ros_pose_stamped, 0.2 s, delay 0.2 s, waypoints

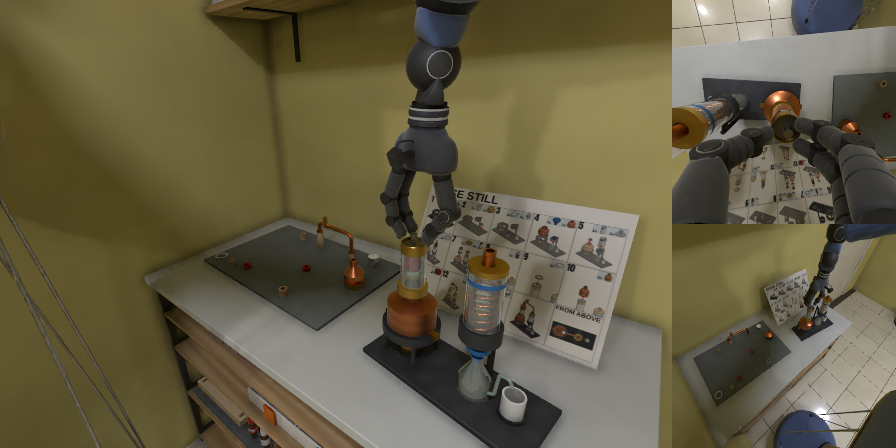R 615 -474 282, 1 7 -100, 17 98 7, 25, tips 0 -25 177, 15 23 178, -15 23 178. Base. Camera 102 -747 535, 68 62 -38, 65 -75 -5
pose: {position: {x: 0.6145, y: -0.4738, z: 0.2825}, orientation: {x: 0.086, y: 0.996, z: 0.034, w: 0.003}}
gripper: {position: 0.0248}
thumb: {thumb_x: 0.0000, thumb_y: -0.0246, thumb_z: 0.1767}
index: {index_x: 0.0152, index_y: 0.0227, index_z: 0.1781}
middle: {middle_x: -0.0152, middle_y: 0.0226, middle_z: 0.1783}
base: {forward: 0.0000, left: 0.0000, turn_left: 0.000}

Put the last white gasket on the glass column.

pose: {position: {x: 0.6134, y: -0.4736, z: 0.2936}, orientation: {x: 0.086, y: 0.996, z: 0.033, w: 0.002}}
gripper: {position: 0.0397}
thumb: {thumb_x: 0.0000, thumb_y: -0.0313, thumb_z: 0.1768}
index: {index_x: 0.0152, index_y: 0.0293, index_z: 0.1781}
middle: {middle_x: -0.0152, middle_y: 0.0297, middle_z: 0.1783}
base: {forward: 0.0007, left: -0.0008, turn_left: 0.000}
